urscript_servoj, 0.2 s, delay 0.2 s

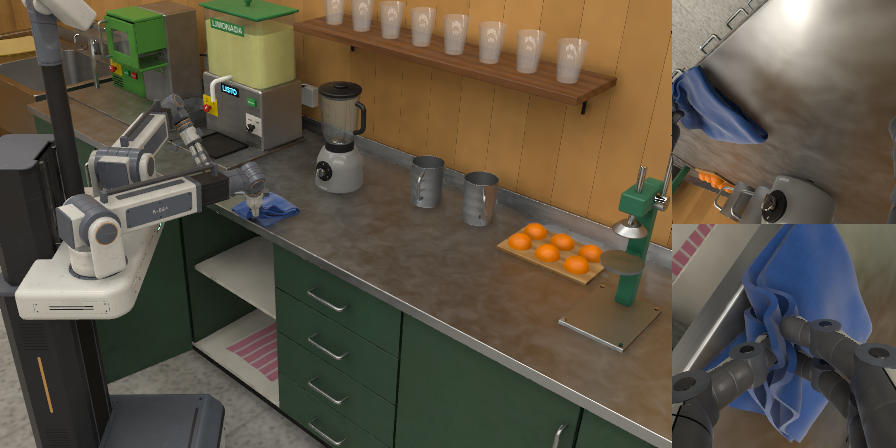R joints -40 87 80 34 -64 -61, 424 311 950, -3 64 -77, -4 77 64, 0, tips 0 -9 146, 12 6 147, -12 7 148. L joints 81 92 40 36 -108 -160, 243 540 992, 51 -35 -79, 3 92 -39, 126, tips 0 76 146, 12 -74 147, -12 -74 147. Torso joints 657. Camera 628 -1809 2073, 2 87 -49, 100 -2 1
servoj([-0.7043, 1.5138, 0.080, 0.6010, -1.1175, -1.0716]) # right
rq_move(255) # right
set_thumb([0.000, -0.009, 0.146]) # right
set_index([0.012, 0.006, 0.147]) # right
set_middle([-0.012, 0.007, 0.148]) # right
servoj([1.4215, 1.6110, 0.040, 0.6233, -1.8784, -2.8006]) # left
rq_move(0) # left
set_thumb([0.000, 0.076, 0.146]) # left
set_index([0.012, -0.074, 0.147]) # left
set_middle([-0.012, -0.074, 0.147]) # left
set_torso([0.657])

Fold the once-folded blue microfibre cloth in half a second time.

servoj([-0.6520, 1.4736, 0.060, 0.7268, -1.0736, -1.1852]) # right
set_thumb([0.000, 0.017, 0.132]) # right
set_index([0.012, -0.013, 0.137]) # right
set_middle([-0.012, -0.014, 0.137]) # right
